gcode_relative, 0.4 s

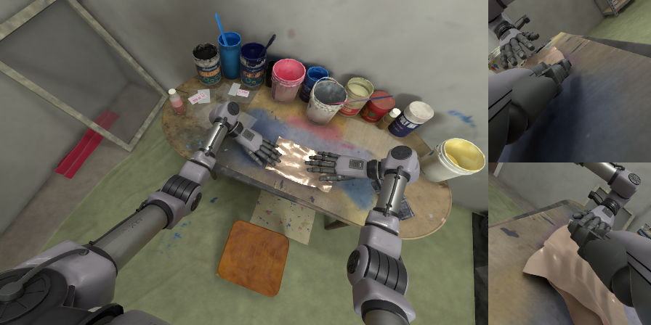R 587 -150 508, -3 28 -96, -12 95 28, 30, tips 55 104 74, 30 144 97, 5 154 102, -20 145 97, -44 122 85. L 568 139 470, -1 -28 -96, 8 96 -27, 29, tips 55 -104 74, 30 -143 97, 5 -152 103, -20 -145 98, -45 -123 84. Base. Camera 217 27 1198, 39 18 -90, 42 -91 0

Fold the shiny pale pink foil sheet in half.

T1 G91 G1 X-0.7 Y0.6 Z0.0 A0.0 B-0.2 C0.5 S29.1
T2 G91 G1 X0.3 Y-0.7 Z-0.1 A0.1 B0.1 C-0.1 S14.2
T2 M100 (middle) 0.0 -1.0 -0.9
